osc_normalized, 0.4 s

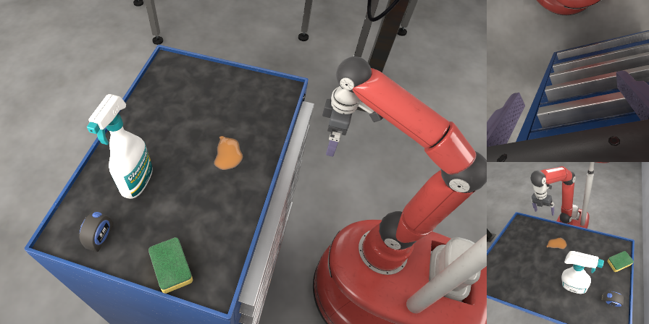R 331 -63 912, 0 0 -100, 0 100 0, 110. Camera 362 660 1787, 17 -53 -83, -95 -31 0

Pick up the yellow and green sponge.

[0.003, 0.000, 0.081, 0.000, 0.000, 0.000, -1.00]
